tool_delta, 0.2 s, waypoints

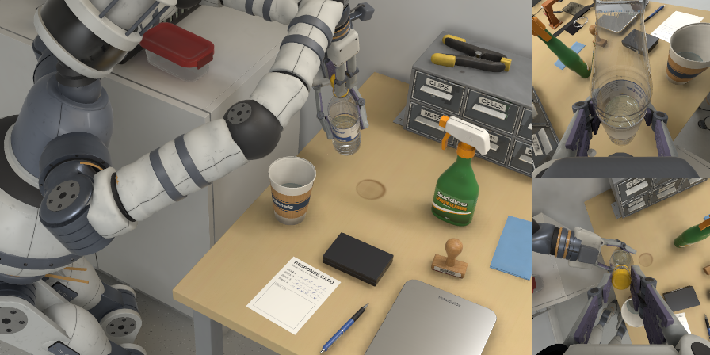R 147 916 1287, 16 93 33, 61 17 -78, 30. L 175 1066 1332, 31 71 -63, -95 24 -21, 57. Camera 1186, 1 67 74, 100 -2 0

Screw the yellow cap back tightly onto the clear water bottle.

R500500512500500500491 L500500499500500500491
